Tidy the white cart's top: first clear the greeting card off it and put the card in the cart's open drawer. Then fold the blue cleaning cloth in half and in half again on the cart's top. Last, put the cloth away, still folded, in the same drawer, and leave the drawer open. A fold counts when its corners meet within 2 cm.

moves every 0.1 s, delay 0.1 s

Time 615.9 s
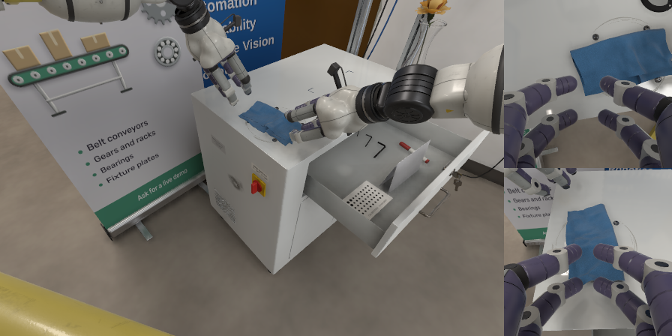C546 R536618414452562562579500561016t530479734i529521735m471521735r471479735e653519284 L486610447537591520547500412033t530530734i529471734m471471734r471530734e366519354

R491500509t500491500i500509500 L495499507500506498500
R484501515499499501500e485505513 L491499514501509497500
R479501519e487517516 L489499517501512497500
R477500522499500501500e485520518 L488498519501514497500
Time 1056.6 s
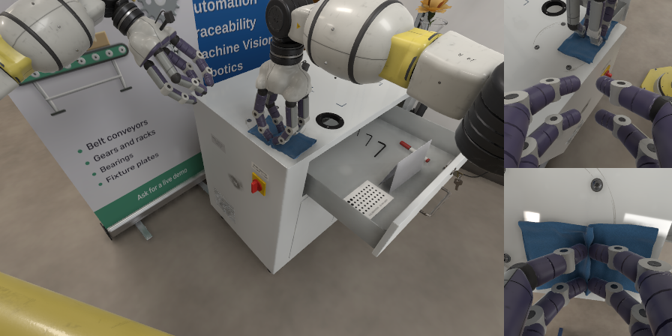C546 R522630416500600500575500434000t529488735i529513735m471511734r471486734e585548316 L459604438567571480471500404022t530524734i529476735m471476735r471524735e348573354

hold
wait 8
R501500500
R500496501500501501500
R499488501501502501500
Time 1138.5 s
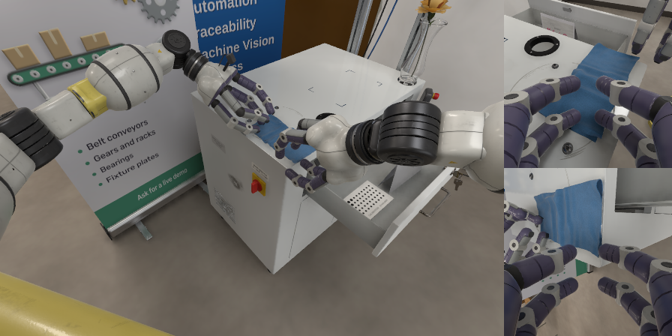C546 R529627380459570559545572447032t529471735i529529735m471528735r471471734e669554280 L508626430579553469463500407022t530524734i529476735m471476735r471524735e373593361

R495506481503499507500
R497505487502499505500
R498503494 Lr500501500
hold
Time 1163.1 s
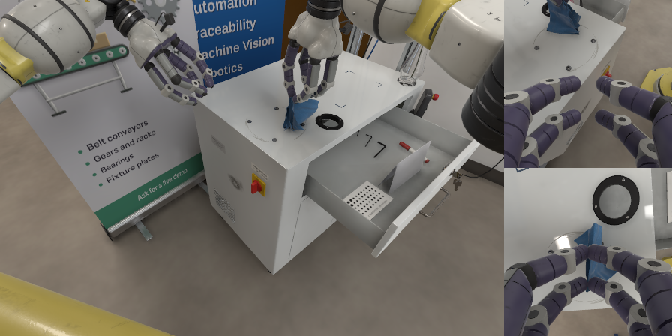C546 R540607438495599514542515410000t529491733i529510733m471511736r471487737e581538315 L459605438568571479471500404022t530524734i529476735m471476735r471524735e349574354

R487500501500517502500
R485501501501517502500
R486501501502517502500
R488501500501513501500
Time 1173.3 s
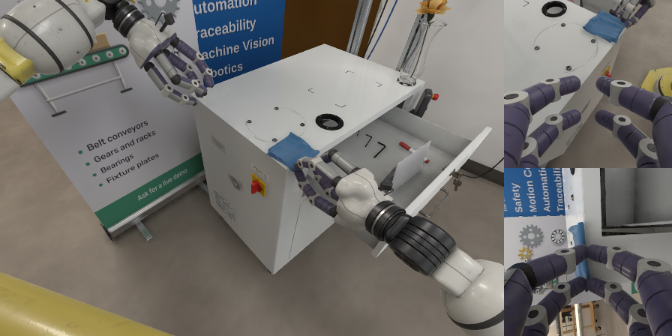C546 R541637382453523585511597480000t529491733i529510733m471510735r471486737e663649232 L459605438568570480471500404022t530524734i529476735m471476735r471524735e348574354

R500500500
hold
Rt500510495i500483492m500477489r500526487
Rt500496498i500500497m500497495r500507493
Rt500485501i500516501m500515499r500489497
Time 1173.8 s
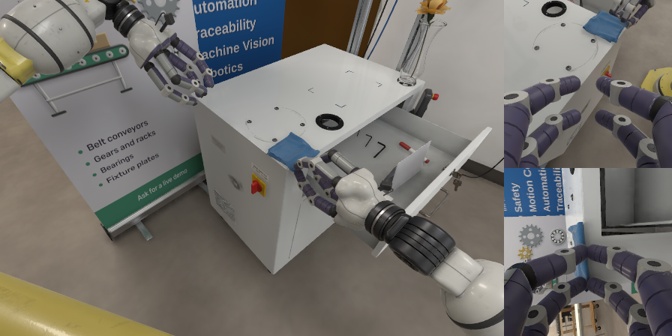C546 R541637382452523585511597480000t529490733i529510733m471510735r471486737e663649232 L459605438568570479471500404022t530524734i529476735m471476735r471524735e348574354

Rt500483501i500520502m500520500r500484498
Rt500486502m500520502r500482501
Rm500509501r500491501
Rm500502501r500498501
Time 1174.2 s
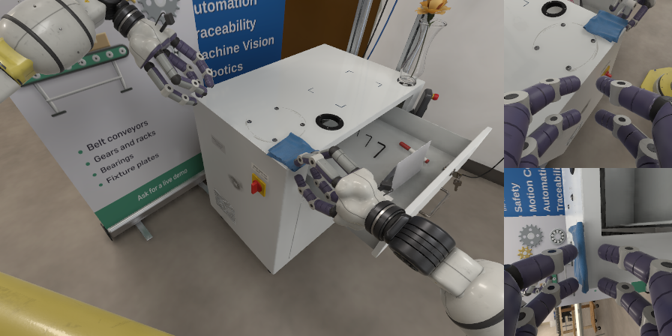C546 R541637382452523585511597480031t529472734i529529734m471530734r471470734e663649232 L459605438568570479471500404022t530524734i529476735m471476735r471524735e349574354

hold
Rr500501500
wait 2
R501500500500498500500e500501498
R501499500e500501497
R501499500500498500500e501500497
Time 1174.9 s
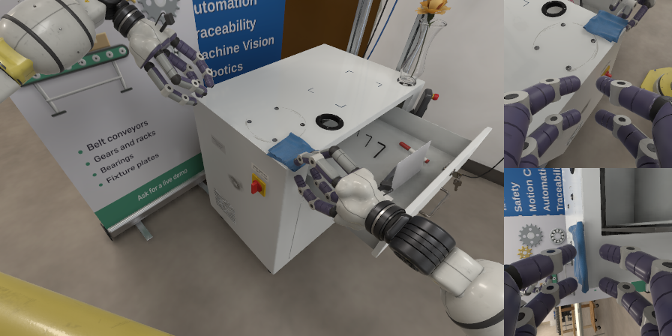C546 R541637382452523585512597480033t529471734i529530734m471530735r471470735e663649232 L459605438568570479471500404022t530524734i529476735m471476735r471524735e349574354

R501498500500498500500e501500498
Re501500499
hold
hold
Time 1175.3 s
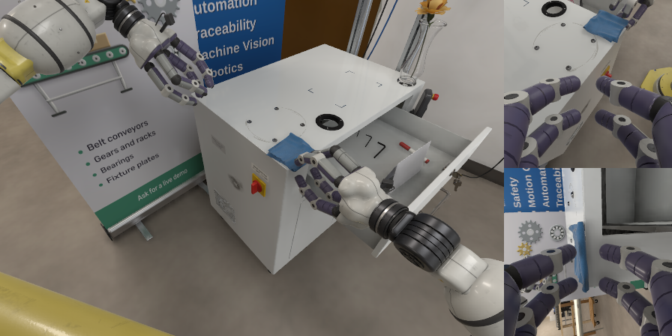C546 R541637382449523583512597480033t529471734i529530734m471530735r471470735e663649231 L459605438568571479471500404022t530524734i529476735m471476735r471524735e348574354

R499500503500497500500
R499500506501494500500e511486507
R500499509501490501500e518476511
R499499510501487501500e524464516
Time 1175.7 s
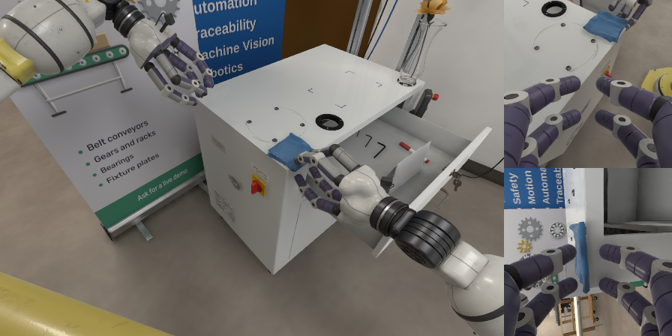C546 R541637383446522581513597482033t529471734i529530734m471530735r471470735e665647232 L459605438568571479471500404022t530524734i529476735m471476735r471524735e348574354

R501498510500488501500e524460518
R502497508500491501500e520464516
hold
R502499502
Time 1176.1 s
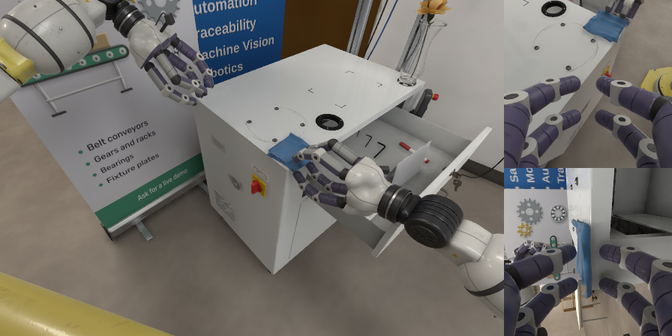C546 R540636387434520572514598485033t529471734i529530734m471530735r471470735e673634238 L459605438568571479471500404022t530524734i529476735m471476735r471524735e349574354

R500500501
hold
Rt500504500i500496500m500494500r500505500
hold
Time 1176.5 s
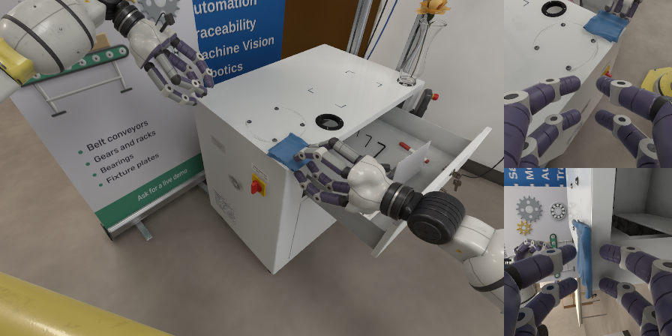C546 R540636387433521572514598485033t529471734i529530734m471530735r471470735e674632239 L459605438568571479471500404022t530524734i529476735m471476735r471524735e348574354

Rt500504500m500494500r500505500
R499499500t500504500i500495500m500494500r500505500
R499499500500501500500t500504500m500494500r500505500
R499499500t500504500i500495500m500494500r500505500
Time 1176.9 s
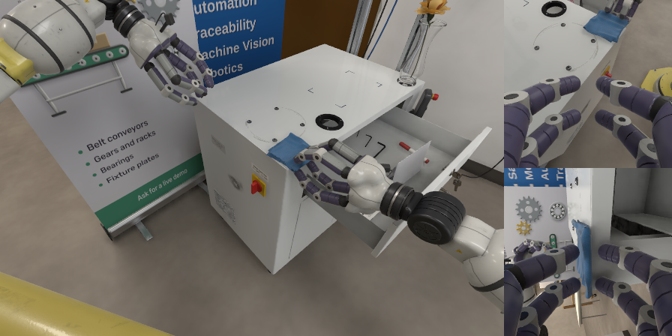C546 R540636387433521572514598484026t529476734i529528734m471523735r471476735e674632239 L459605438568570479471500404022t530524734i529476735m471476735r471524735e348574354

R499499500t500504500i500495500m500494500r500505500
Rt500504500i500495500m500494500r500505500
R500499500501500500500t500504501i500495500m500494500r500505500
Rt500504501i500494500m500494500r500505500
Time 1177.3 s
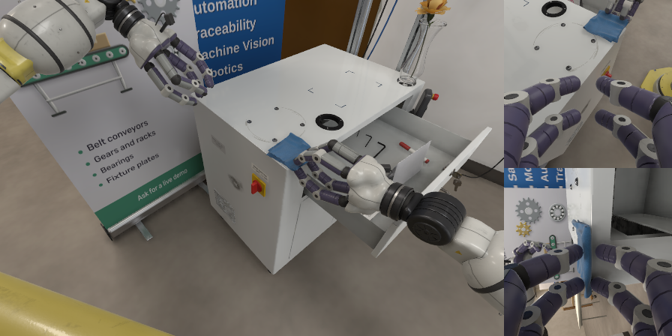C546 R540636387434521572514598484016t529481734i529523735m471515735r471482735e673633238 L459605438568570479471500404022t530524734i529476735m471476735r471524735e348574354

Rt500505500i500499500m500494500r500505500
Rt500506500m500493500r500506500
Rt500506499r500507499
R499500501t500506500m500496498r500503499
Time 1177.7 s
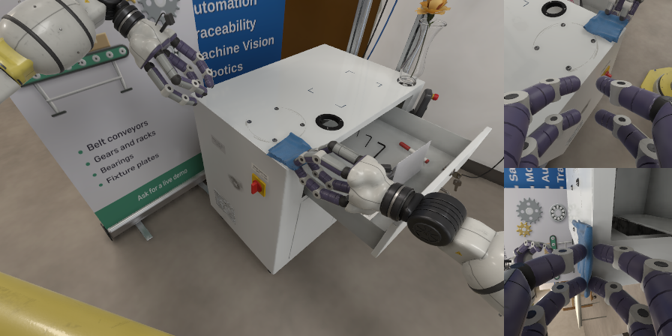C546 R541635387435521573514598485008t529487735i529521735m471512736r471485736e673634238 L459605438568570479471500404022t530524734i529476735m471476735r471524735e348574354

Rt500506499r500503498
Rt500504498i500492497m500488495r500511496
Rt500509495i500481493m500477491r500522491
Rt500509495i500480493m500475490r500524491
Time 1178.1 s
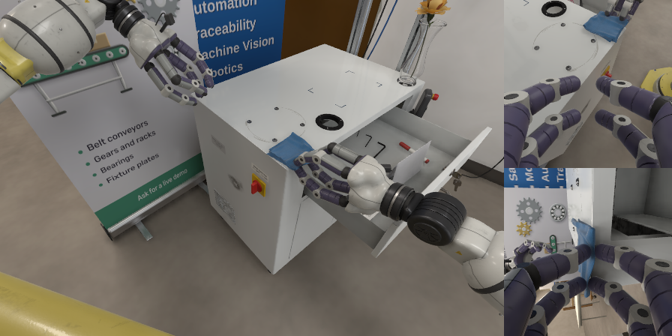C546 R541635387434521572514598484002t529494734i529522735m471511736r471485736e673633238 L459605438568571479471500404022t530524734i529476735m471476735r471524735e349574354

Rt500510495i500482493m500475489r500524490
R499499501500500500500t500511495i500481492m500474488r500525489
R499496501498500499500i500480492m500473487r500526488
R499492502496500496500t500512494i500479491m500472487r500527488
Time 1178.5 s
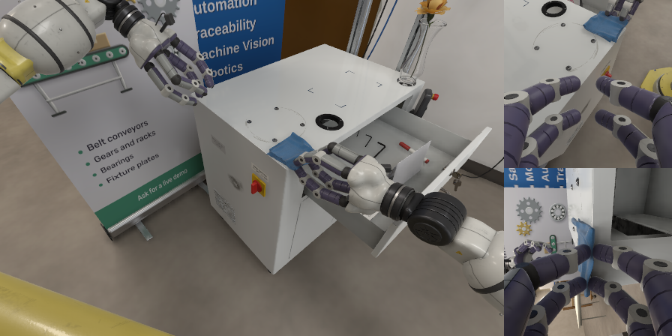C546 R541635387434521572515598484000t529493734i529519734m471511737r471485736e673633238 L459605438568571479471500404022t530524734i529476735m471476735r471524735e348574354

R500485503492501492500t500513494i500478491m500471486r500528487
R500479504488501490500t500514493i500477490m500470485r500529486
R500475505486501488500i500476490m500469485r500530486e501459542
R500473507485501487500t500515492i500475489m500468484r500531485e496452549
